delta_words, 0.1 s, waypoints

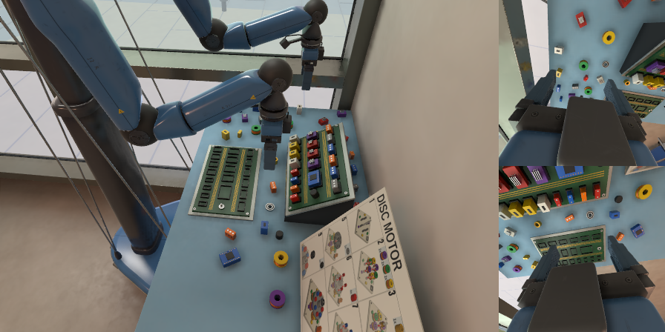R 55 554 595, 0 100 0, -10 0 -99, 94. L 199 553 975, 0 100 0, -10 0 -99, 94. Base. Camera 761, 0 72 70, 100 0 0

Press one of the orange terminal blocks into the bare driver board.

R right 1 away 1 tipaway 0 L right 1 down 1 away 1 tipaway 0 B500500500
